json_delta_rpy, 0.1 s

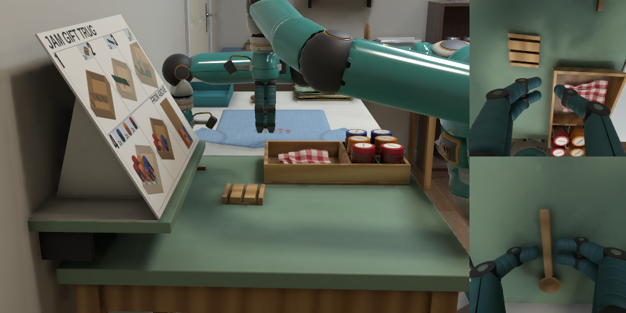R 713 -167 -1, 0 0 -100, -6 100 0, 22, tips 0 -20 129, 12 19 130, -12 19 130. L 519 -58 140, 0 0 -100, -1 -100 0, 18, tips 0 18 146, 12 -17 146, -12 -17 146. Base. Camera 505 1112 427, 6 -95 -29, -100 -6 -1

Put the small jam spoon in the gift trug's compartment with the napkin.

{"right": {"position": {"x": 0.0, "y": 0.0, "z": -0.4}, "grip": 0.10, "thumb": {"thumb_x": 0.0, "thumb_y": 2.5, "thumb_z": 0.0}, "index": {"index_x": 0.0, "index_y": -2.2, "index_z": -0.1}, "middle": {"middle_x": 0.0, "middle_y": -2.8, "middle_z": 0.0}}}
